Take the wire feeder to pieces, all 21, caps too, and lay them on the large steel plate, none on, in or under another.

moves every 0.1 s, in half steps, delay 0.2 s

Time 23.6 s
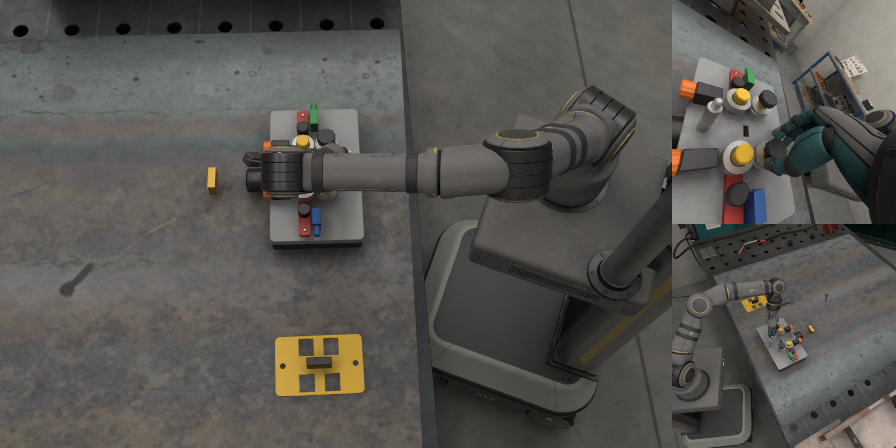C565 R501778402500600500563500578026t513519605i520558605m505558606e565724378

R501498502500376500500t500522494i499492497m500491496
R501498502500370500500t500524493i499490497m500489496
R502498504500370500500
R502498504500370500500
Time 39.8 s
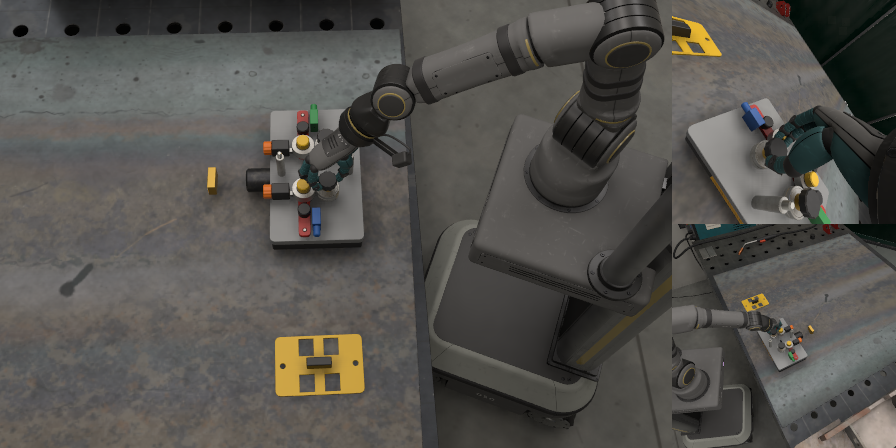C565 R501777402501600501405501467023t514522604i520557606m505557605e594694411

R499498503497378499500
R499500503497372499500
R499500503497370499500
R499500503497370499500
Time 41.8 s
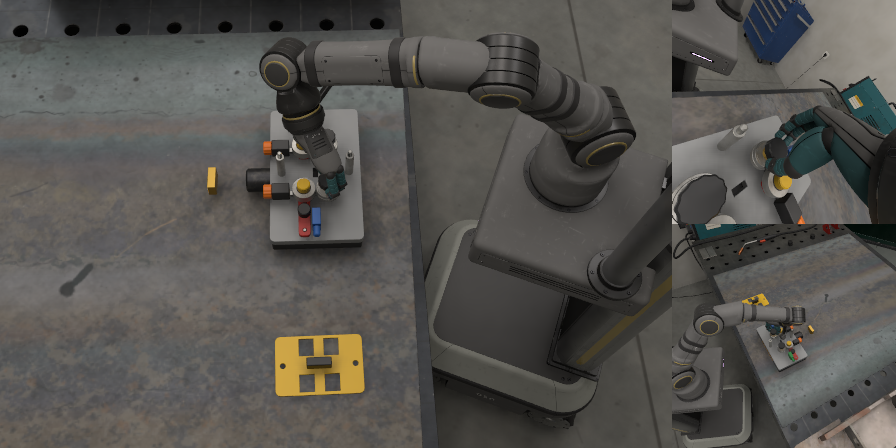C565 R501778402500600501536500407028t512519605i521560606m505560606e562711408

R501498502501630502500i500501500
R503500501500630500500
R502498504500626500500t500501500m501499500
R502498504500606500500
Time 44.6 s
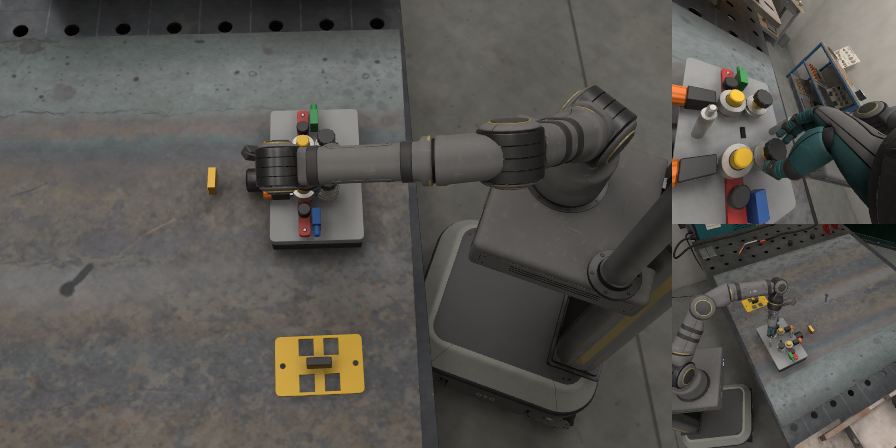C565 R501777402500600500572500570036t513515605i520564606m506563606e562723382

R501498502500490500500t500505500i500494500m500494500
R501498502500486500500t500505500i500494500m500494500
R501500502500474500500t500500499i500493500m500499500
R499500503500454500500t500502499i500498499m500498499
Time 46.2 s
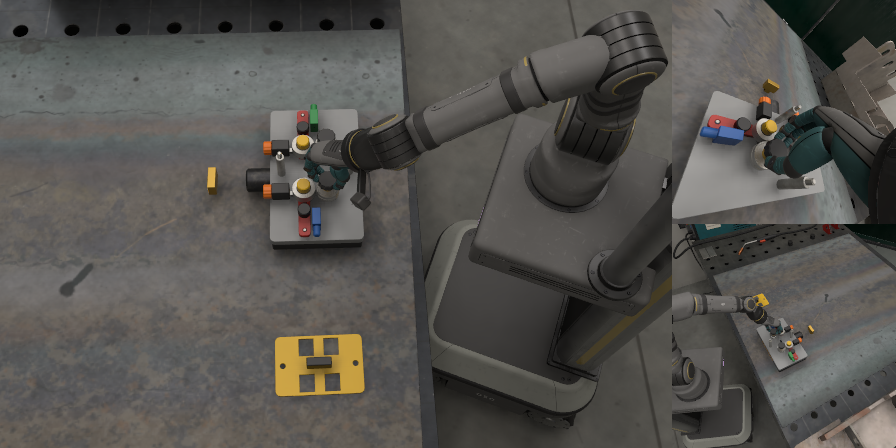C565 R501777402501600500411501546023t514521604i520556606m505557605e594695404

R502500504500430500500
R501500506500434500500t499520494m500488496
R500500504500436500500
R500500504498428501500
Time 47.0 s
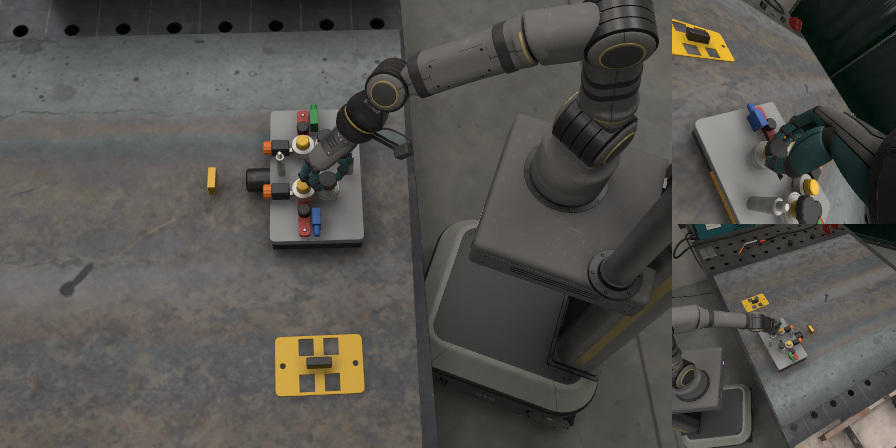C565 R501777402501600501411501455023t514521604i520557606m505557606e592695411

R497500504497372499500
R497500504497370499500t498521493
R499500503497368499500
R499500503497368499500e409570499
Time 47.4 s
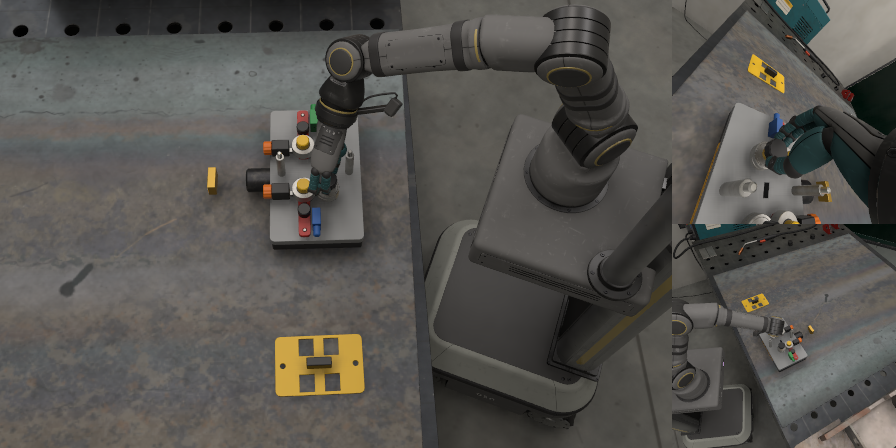C565 R501777402500600501464501407023t513521604i520557606m505557606e577701407

R499500503499368498500
R499500503499376498500
R499500503499416498500
R498500501499458498500
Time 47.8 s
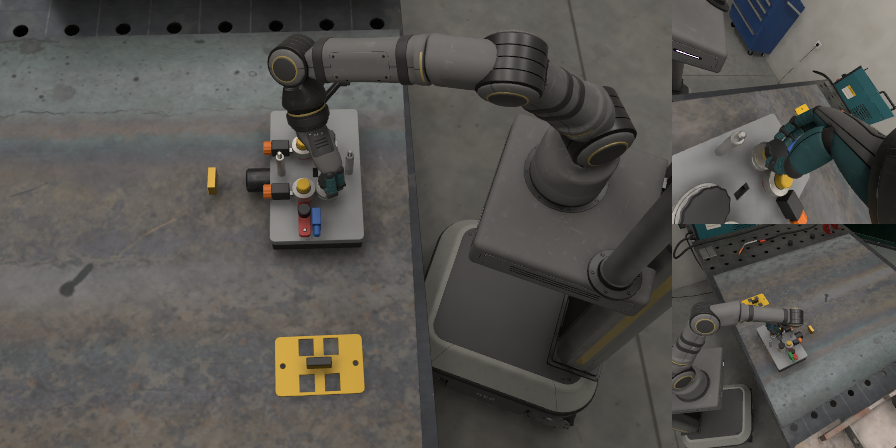C565 R501777402500600500545500411023t513521604i520556606m505557606e561712407

R498500501500488500500
hold
hold
R498500501500504500500t499511498i499494499m500494498
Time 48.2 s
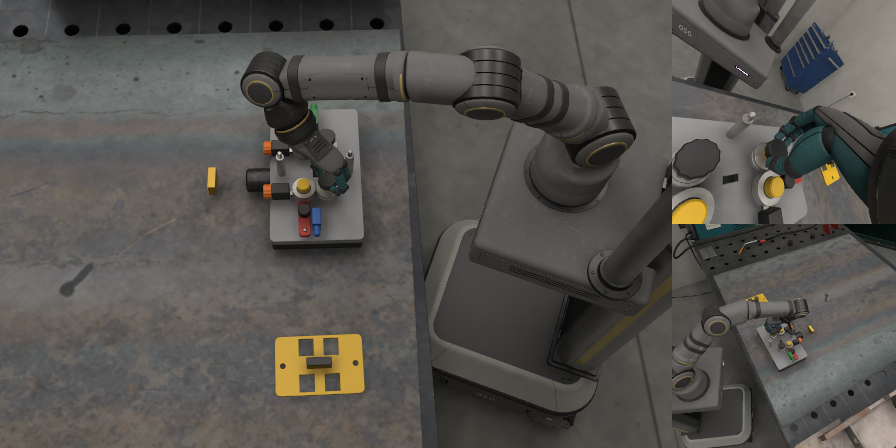C565 R501777402500600500575500433023t512521604i520556606m505557606e556718407

R498498501500510500500t500501500i500499500m500499500
R498498501500528500500t500499500i500501500m500501500
R498500501500550500500t500499500i500502500m500501500
R499500503500582500500t500498500i500502500m500502500e539458499
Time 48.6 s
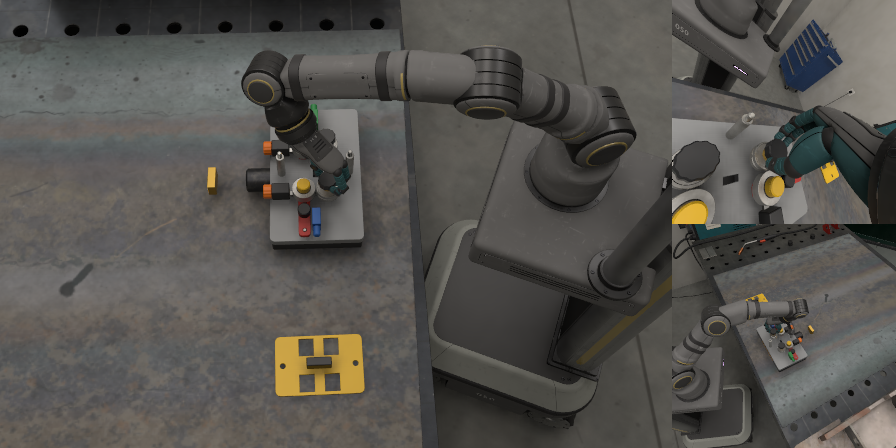C565 R501777402500600500572500431025t512520605i520557606m505558606e556718407

R501498502500610500500t500497500i500503500m500503500
R501498502498626501500t500495499i499506499m500505499
R501498502498630501500t500497500i500505499
R501498502500630500500i500503499m500502499
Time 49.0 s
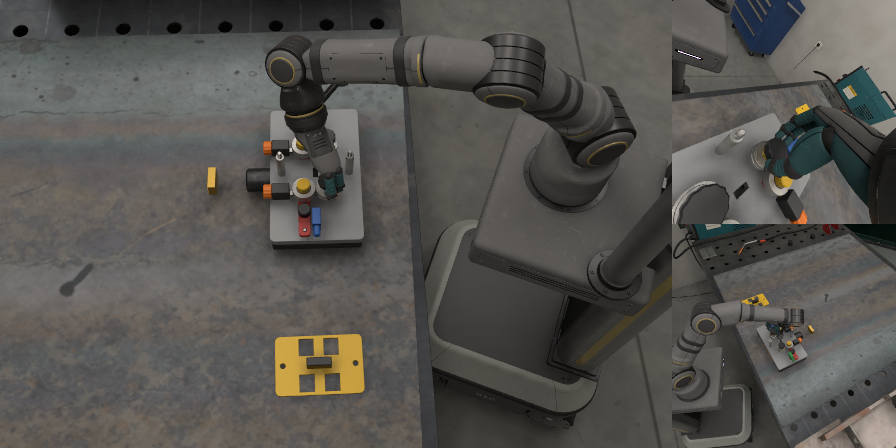C565 R501777402500600501526501403031t512517605i520560606m505561606e562711407

R501498502500630500500
R501498502500630500500i500499500
R502498504501626502500
R502498504501606502500
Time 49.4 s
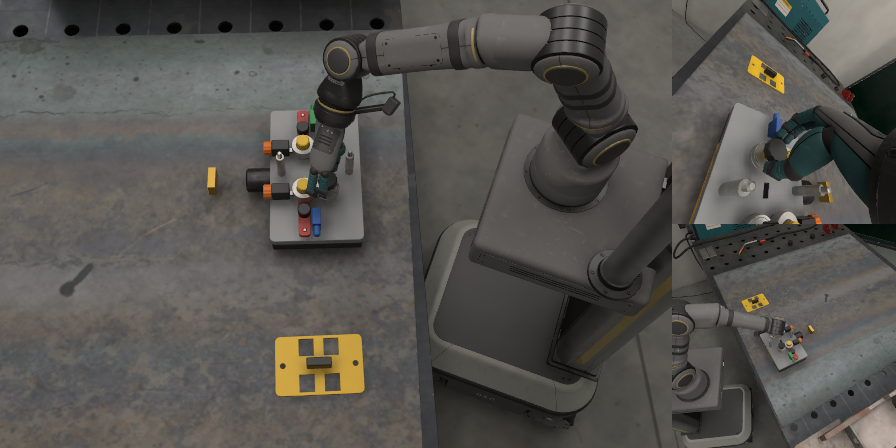C565 R501777402501600500446500416036t512515604i520564605m505564605e579700408

R501498502501584502500
R498498501503570501500
R497498499502566499500
R497498499500564500500
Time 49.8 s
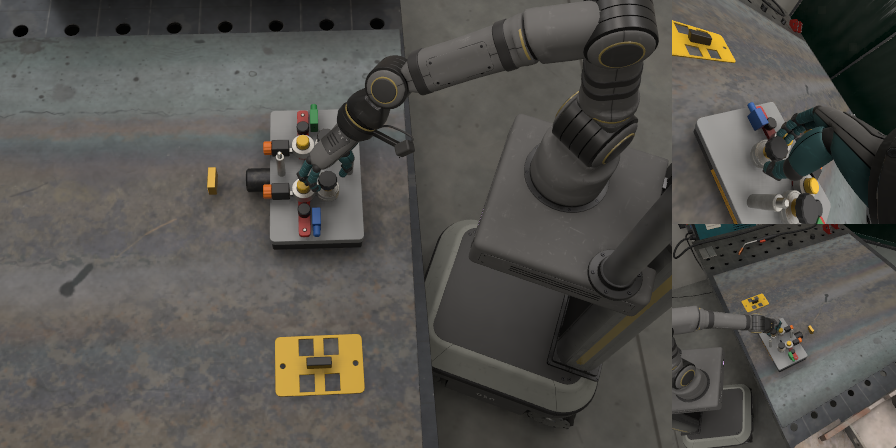C565 R502777402501600500406501465036t512515605i520563605m505564605e593694411

R498498501499564503500
R496500502501564502500
R497498504501568502500e495504467
R497500504500586500500
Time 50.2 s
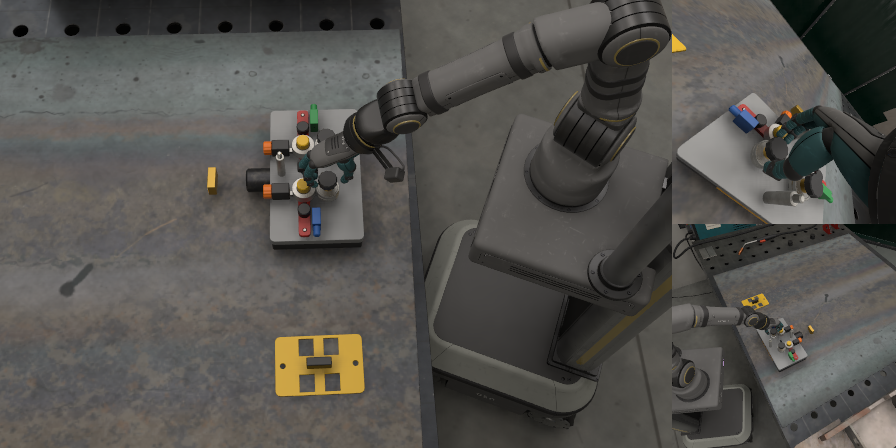C565 R502777402501600500400501505036t512515605i520563605m505564605e597694412

R496496502501608502500
R497496504503626501500
R499498503503632501500
R500500500502632499500
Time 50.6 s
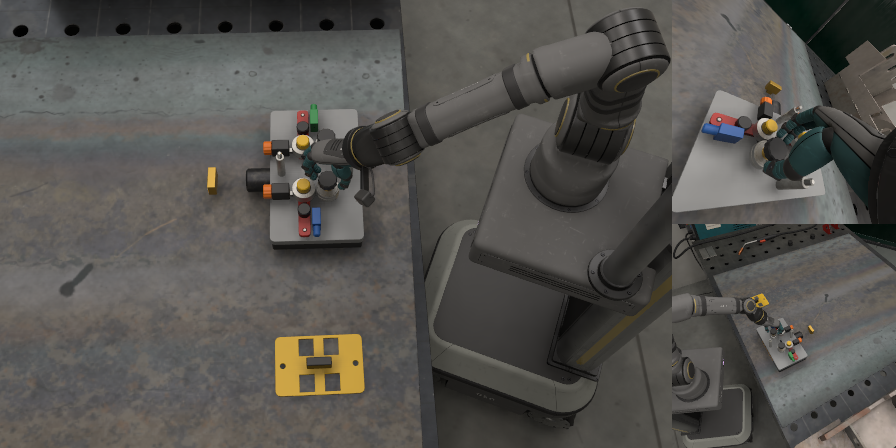C565 R501777402500600499419501558036t512515605i520563605m505564605e595695402

R500502500500632500500
R500504500499632498500
R500504500499632498500
R501504502499630498500
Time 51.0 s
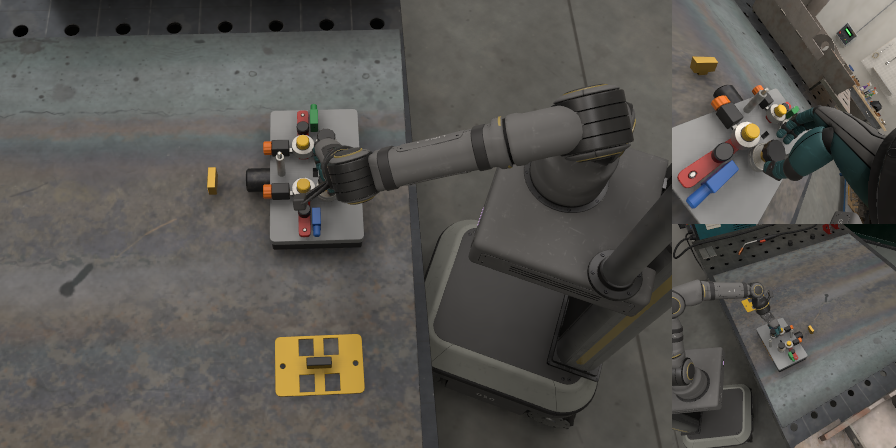C565 R501776402499600500488500599036t512515605i520563605m505564605e584706383

R501504502499626498500
R501502502497588499500
R501502502497544499500
hold
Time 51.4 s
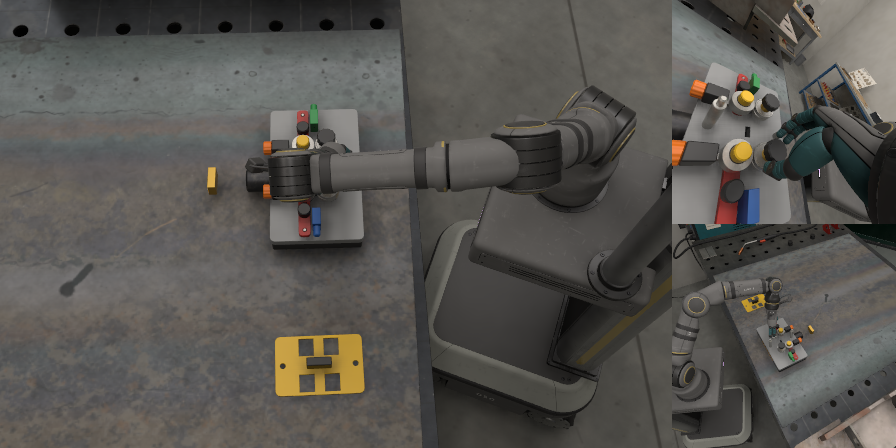C565 R501777402499600501563499577036t512515605i520563605m505564605e567721379

hold
R501500502499500498500
hold
hold
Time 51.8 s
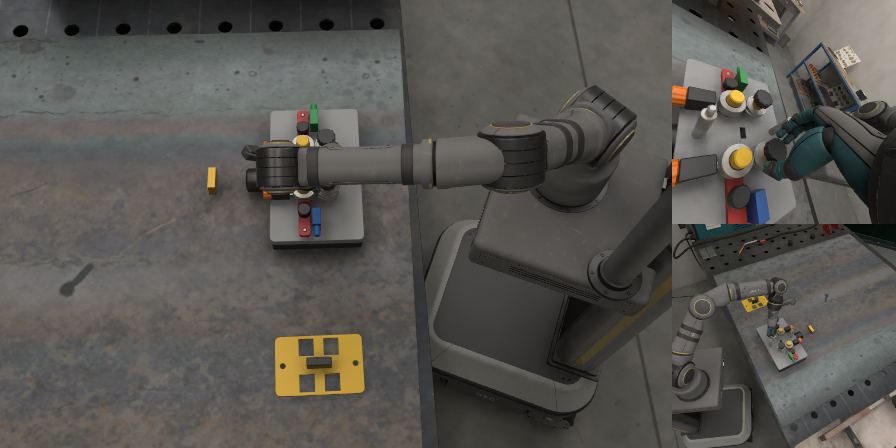C565 R501777402500600500571500570036t512515605i520563605m505564605e562724381

R499498503498498501500t501503500i500499500m500498500
R499498503498494501500t501505500i500496500m500496500
R499498503500490500500t500505500m500496500
R501500502500486500500t500505500i500496500m500496500
R501500502500474500500t500505500i500496500m500496500
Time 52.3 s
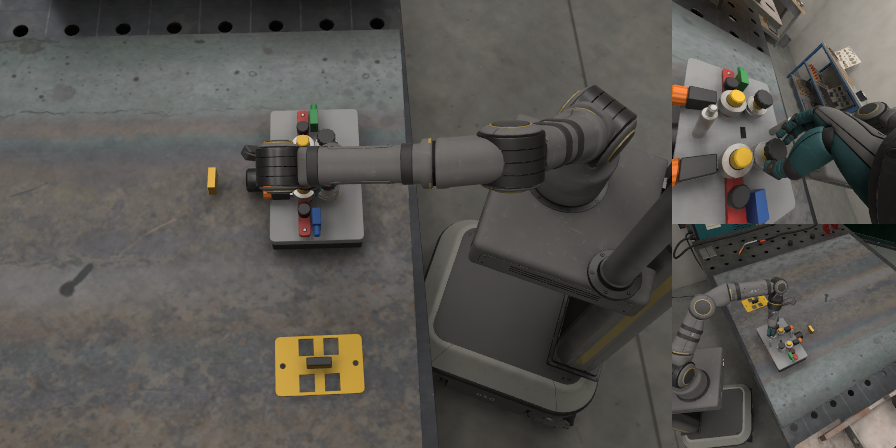C565 R501777402500600500570500571033t513517605i520562605m505562605e562723381

R501498502500456500500t500499500i500496500m500496500
R501498502500422500500i500496500m500501500
R501498502500394500500t500506499i500499500m500499500e584438486
R501498502500376500500t500516496i499496499m500495498
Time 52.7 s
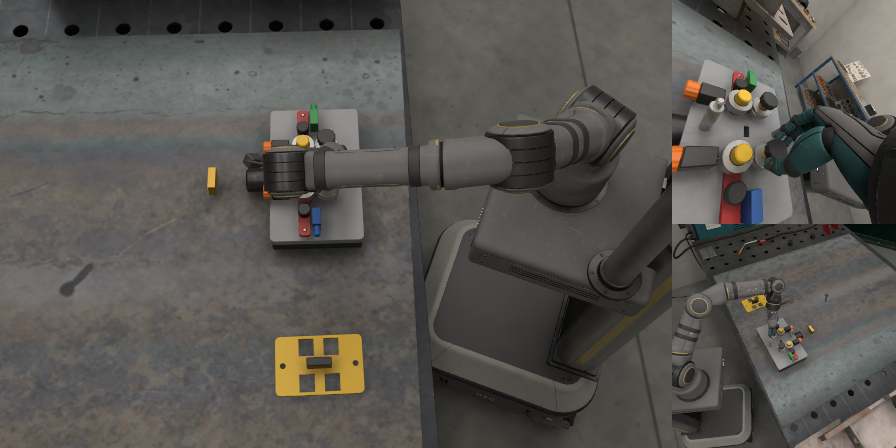C565 R501777402500600500558500581026t513519605i520558605m505558605e566721380

R501498502500370500500t501524493i499492498m500490497
R502498504500368500500t501523492i499491497m500490496
R502498504500368500500i499490497
R502498504500370500500t500523493
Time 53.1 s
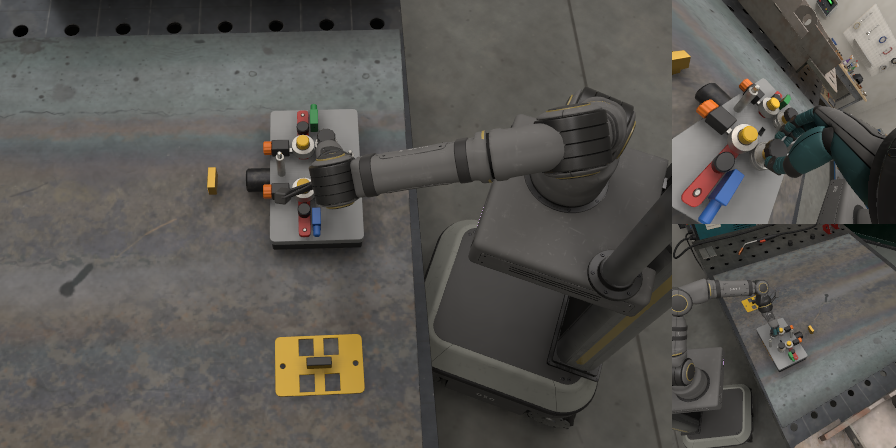C565 R501777402500600500491500600024t514521604i520557605m505558605e581709380

R502500504498372501500t499522493
R502500504498388501500
R502500504498404501500
R501500502500416500500
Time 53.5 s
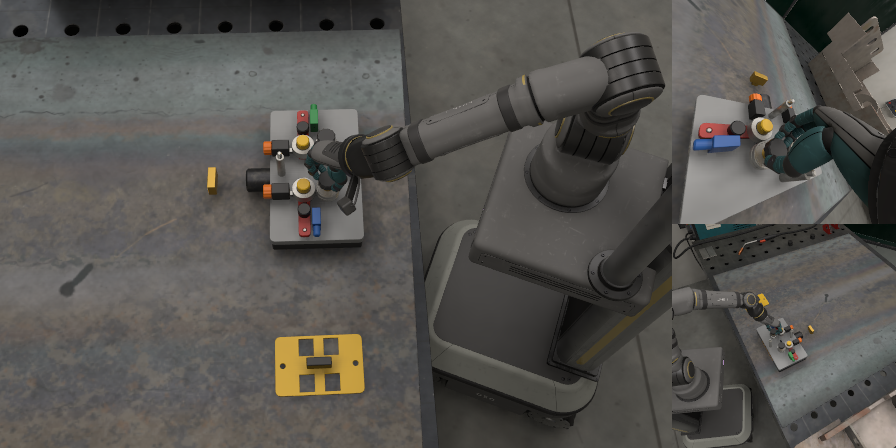C565 R501777402501600500421501561023t515521604i520557605m505557605e593696398

R500500504500424500500
R500500504500430500500
R500500504498436501500
R500500504498436501500
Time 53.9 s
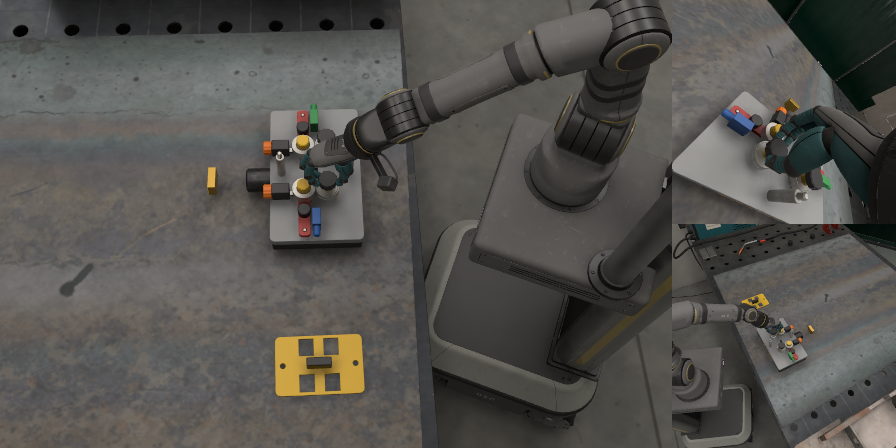C565 R501777402501600500400501508023t514522604i520557605m505558605e596694410

R500500504498428501500
R500500504498416501500
R497500504498404501500
R497498504498390501500
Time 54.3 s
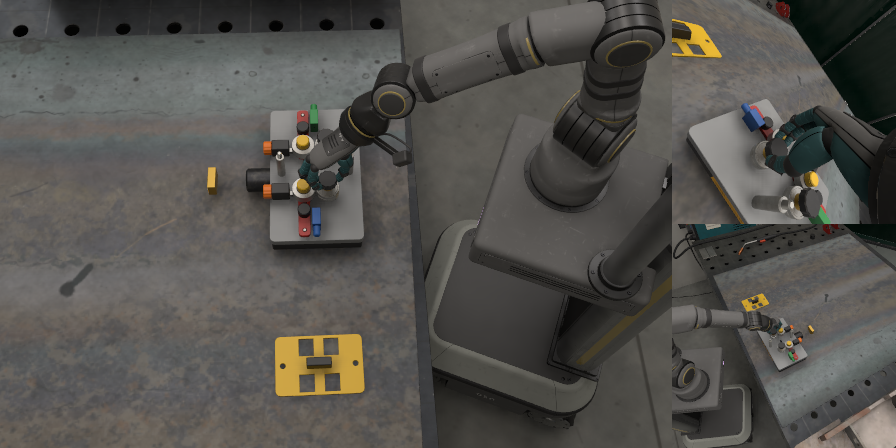C565 R501777402501600501406501467023t514522604i520558605m505558605e594694411

R496498502498378501500
R496500502497370499500
R498500501497368499500e394562491
R498500501497368499500t498521493m500489497
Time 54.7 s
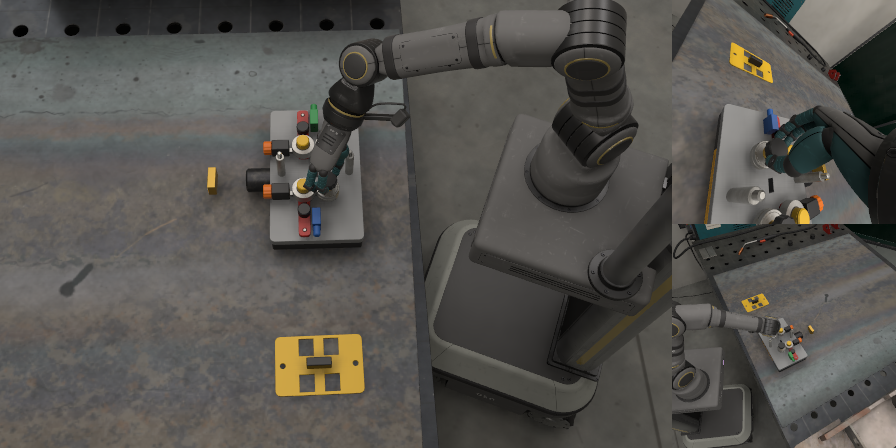C565 R501777402500600501446501416023t514522604i520558605m505558605e582698408

R498500501499368498500
R498500501499370498500
R498500501499378498500
R500500500499416498500
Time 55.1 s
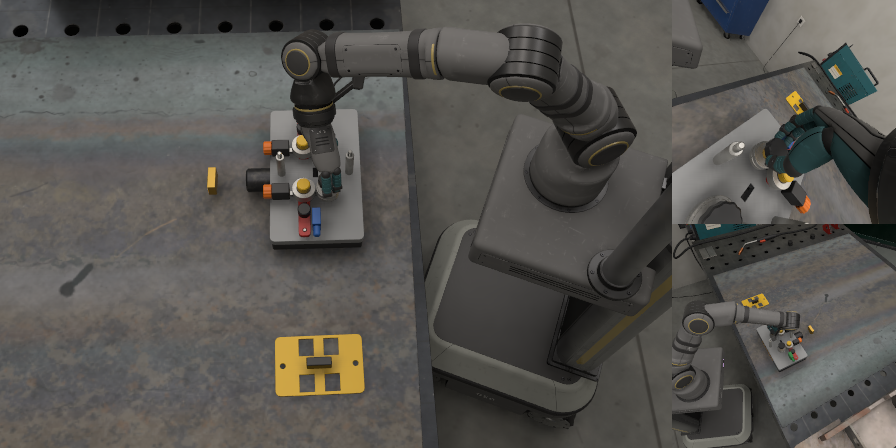C565 R501777402499600501526501403023t514522604i520557605m505558605e564709407

R500500500499458498500
hold
hold
hold
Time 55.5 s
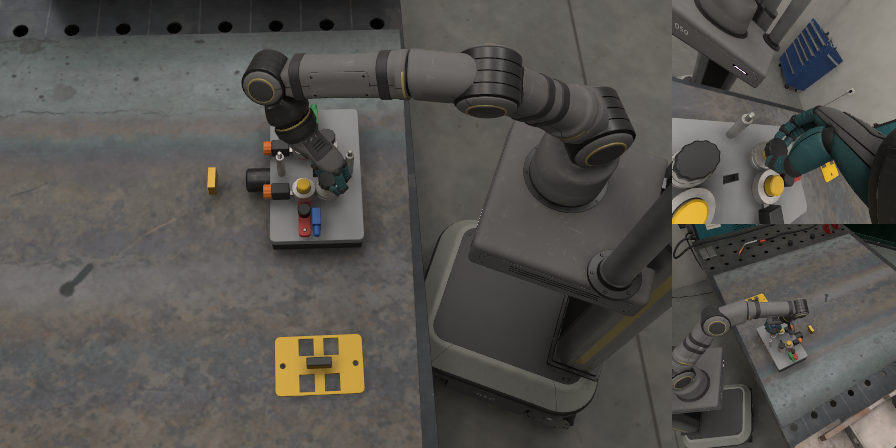C565 R501777402500600500574500433023t513522604i520557605m505558605e556718407

R500500500500504500500t499511497i499495499m500495498e501500493
R500500500500510500500t500501500i500499500m500499500
R500500500500528500500t500499500i500501500m500501500
R500498500500550500500t500499500i500502500m500502500
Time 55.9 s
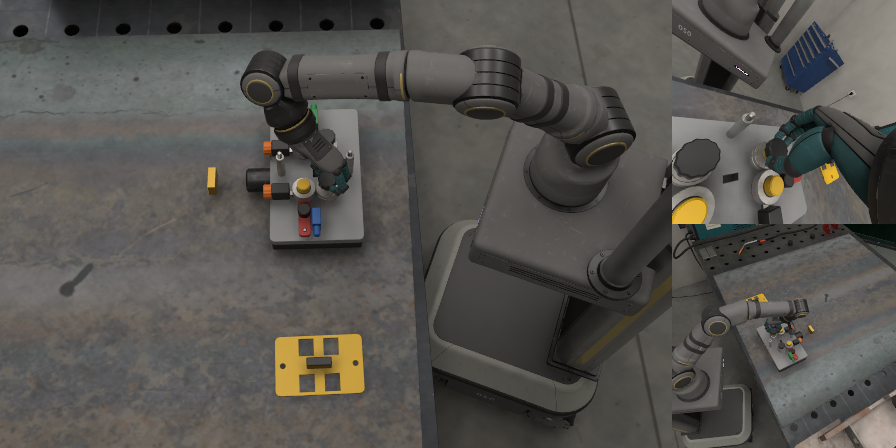C565 R501777402500600500574500432024t513521604i520558605m505558605e556718407

R501500502500582500500t500499500i500503500m500502500
R501498502500608500500t500498500i500503500m500503500
R502498504498624501500t500495500i500505500m500504500e577434499
R501496502498630501500i500503500
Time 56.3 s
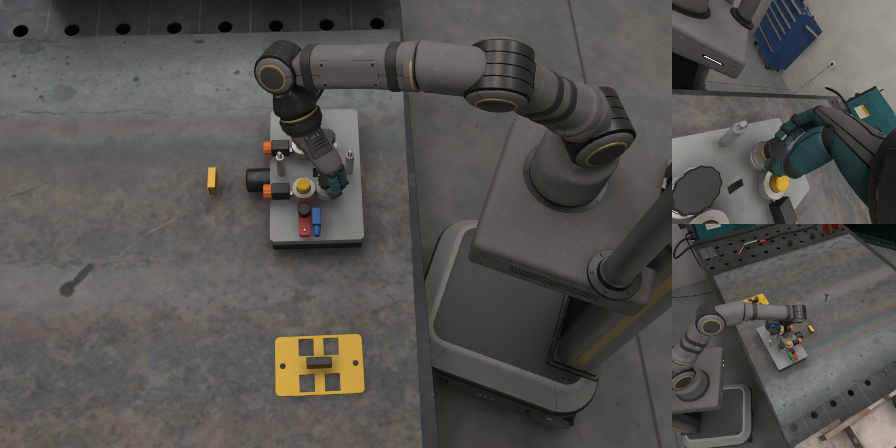C565 R501777402500600501545501410029t513518605i521560605m505560605e559714407

R501498502500632500500t500497500
R501498502500630500500
R502498504500630500500
R502500504500626500500
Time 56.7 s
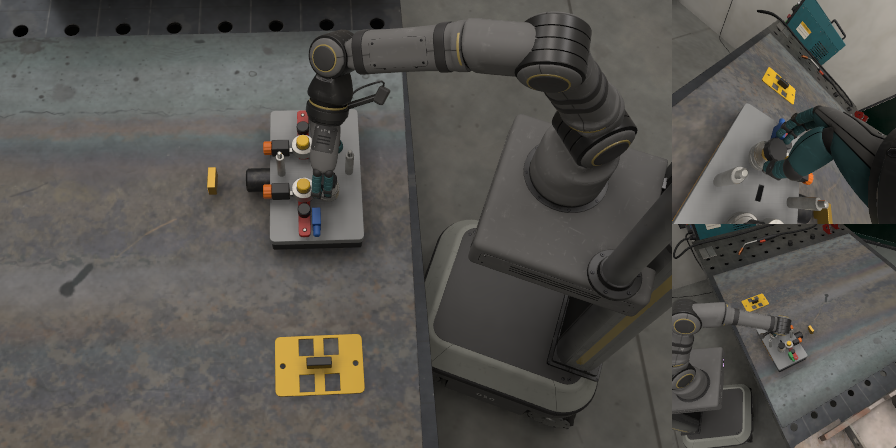C565 R501777402501600500464500407036t513515605i521564605m505564605e574702407

R501498502501608502500
R498498501501584502500
R498498501503570501500
R498498501503566501500
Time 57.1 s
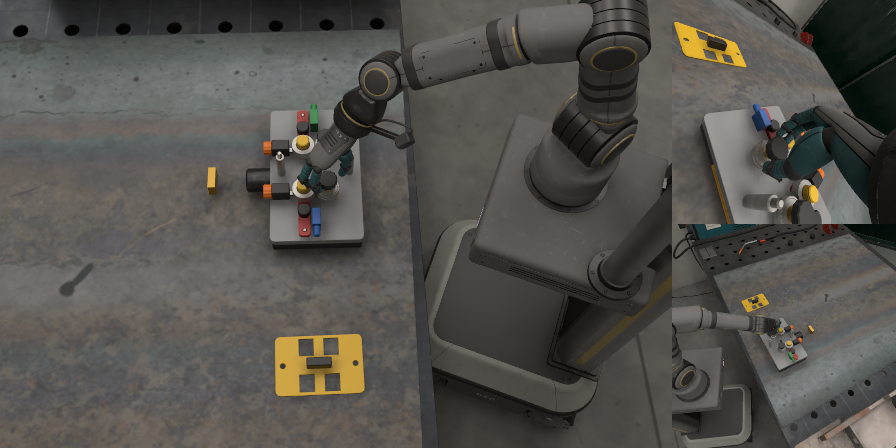C565 R501777402501600500410501456036t513514605i521564605m505564605e592695411

R497498499501564502500
R497498499499564503500
R496498502500564500500
R497498504500568500500e494502469
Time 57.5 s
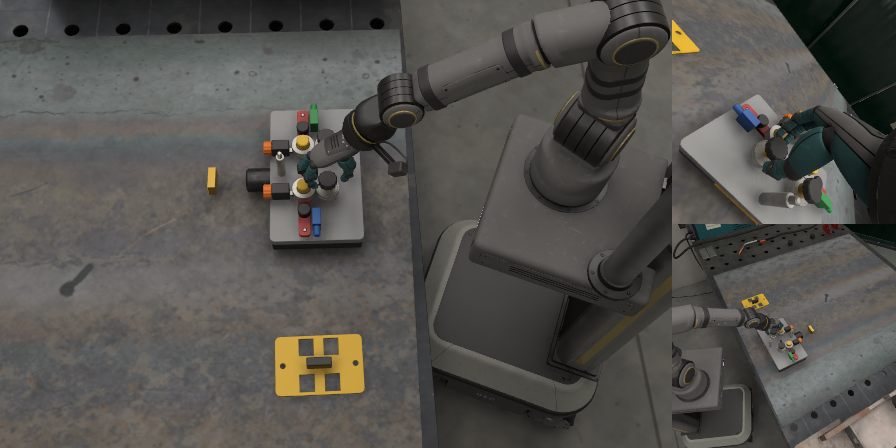C565 R501777402501600500400501495036t513514605i521564605m505564605e596694412

R497498504501586502500
R497498504501608502500
R497498504503626501500
R499498503503626501500e453550378
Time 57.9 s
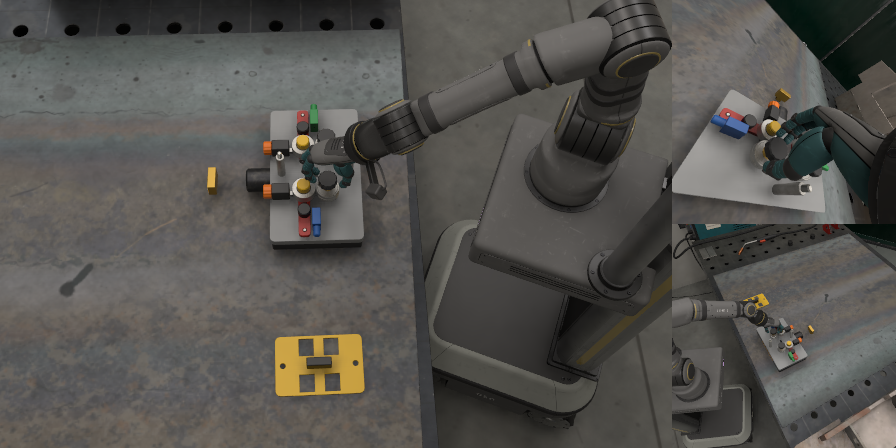C565 R501777402501600499409501542036t513514605i521564605m505564605e596694407

R502502499502590499500
R502502499500546500500
hold
hold
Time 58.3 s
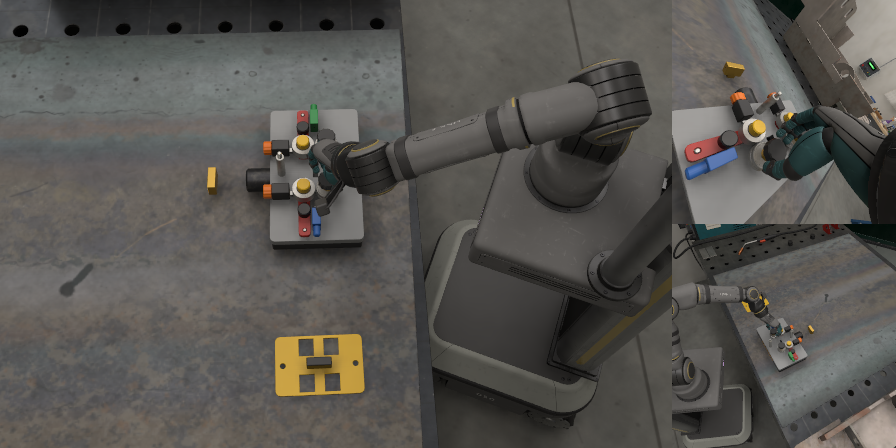C565 R501777402500600500455500589036t513514605i521564605m505564605e589701389

hold
R498500501500496500500t500503500i499498500m501498500
R499498503500492500500t500506500i499495500m501495500
R501498502500490500500t500506500
R501498502500486500500t500505500i500495500m500495500
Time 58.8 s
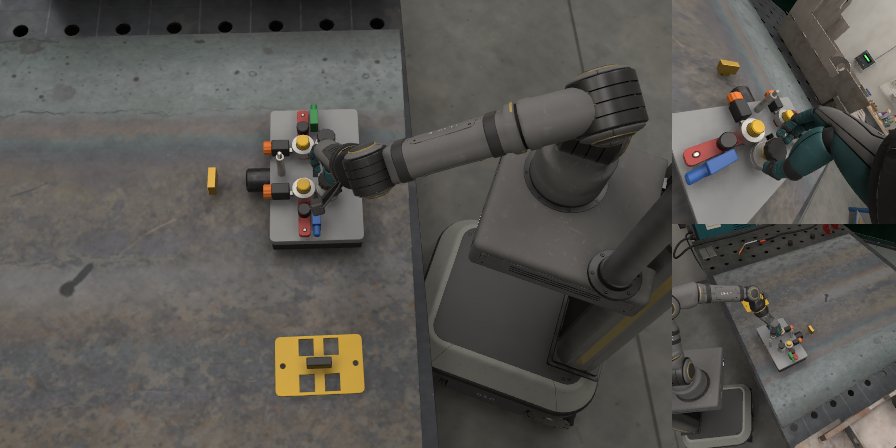C565 R501777402500600500457500590036t513515605i520563605m505564605e588702387

R499500503500474500500t499500500i500495500m500495500
R499500503500456500500t500502500i500499500m500499500
R500500504500424500500t500510498i500497499m500497499
R501500502499396498500t501519495i499494498m499494497
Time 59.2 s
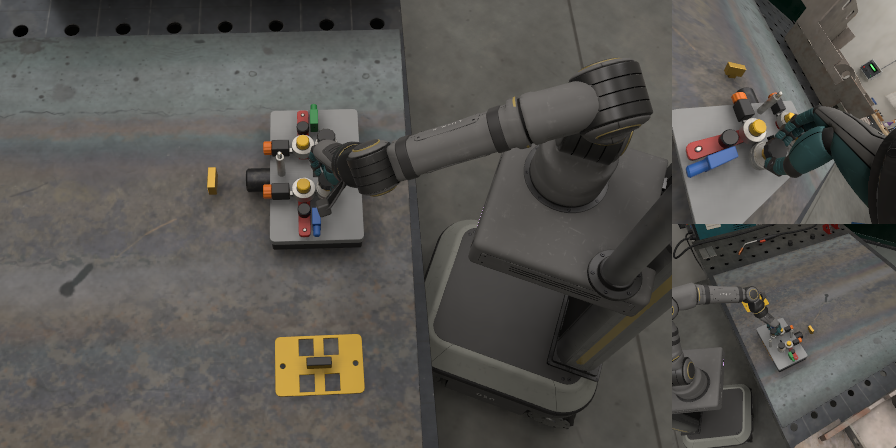C565 R501777402500600500449500586027t513519605i520558605m506559606e589701389

R501500502499394498500t501524492i499491497m499491496
R502500504498406501500t501522493
R502500504498416501500t501522493i499489498m500490497
R500498504498424501500t500521493i499489497
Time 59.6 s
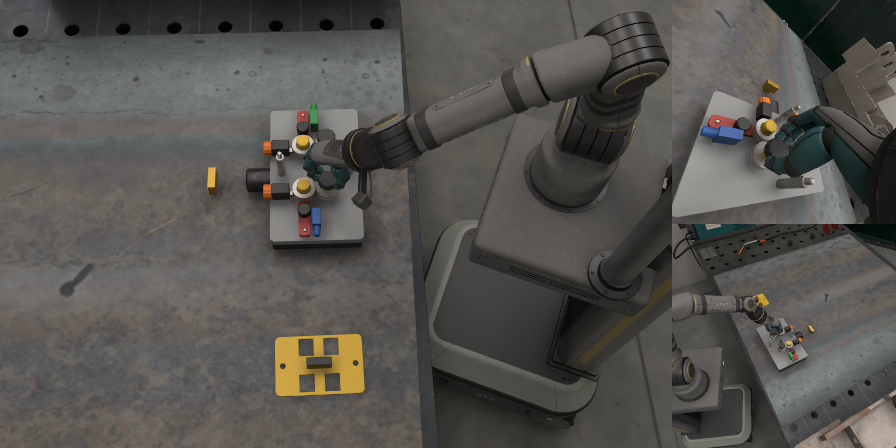C565 R501777402501600500411501546024t514521604i520558605m505558605e595695404

R500498504500430500500m500489496
R499500503500434500500
R499500503500436500500
R500500504499428498500
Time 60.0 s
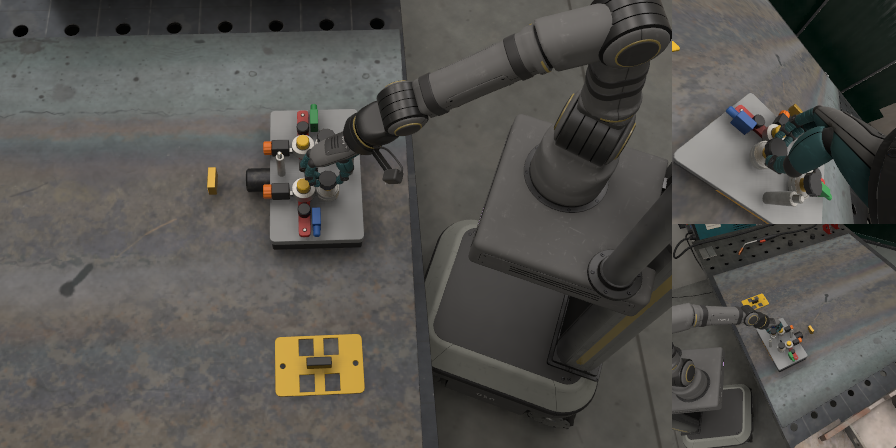C565 R501777402501600500400501498023t514522604i520558605m505558605e597694412

R499498503497416499500
R499498503498402501500
R498498501496390502500
R498498501498378501500
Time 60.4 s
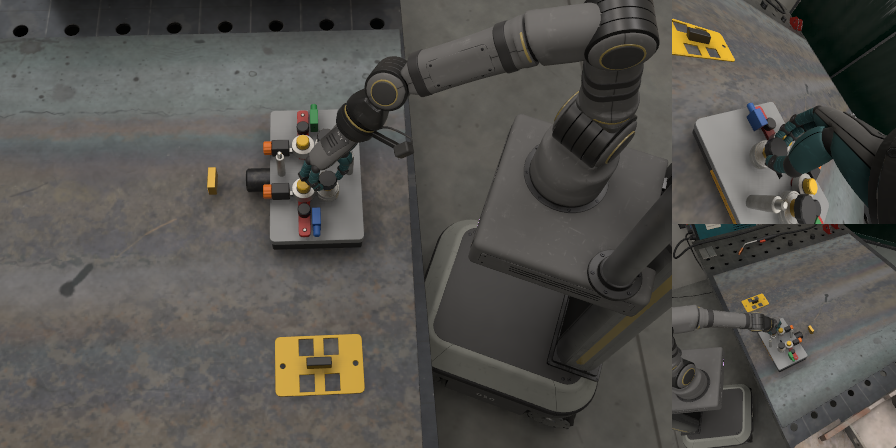C565 R501777402501600501411502455023t514522604i520558605m505558605e593695410

R498498501497372499500e391550481
R498498501497368499500
R498500501497368499500
R498500501497368499500
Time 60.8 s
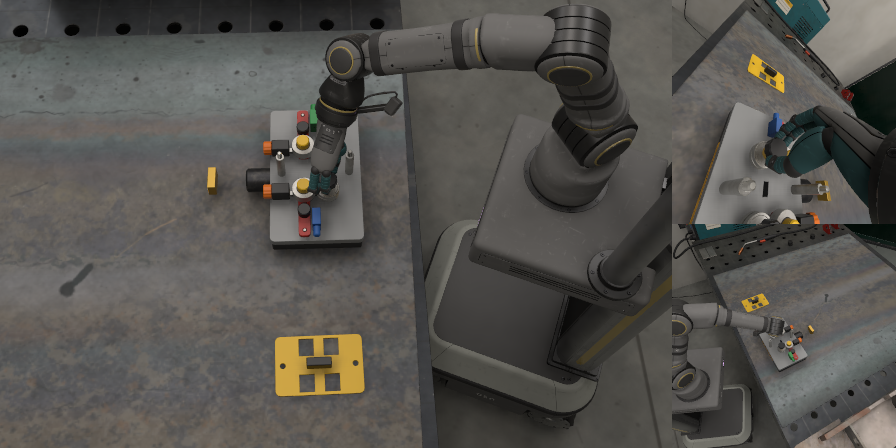C565 R501777402500600501464501407024t514522604i520558605m505558605e578700407

R501500502499368498500e419574497
R501498502499376498500
R501496502499416498500
R501492502499460498500
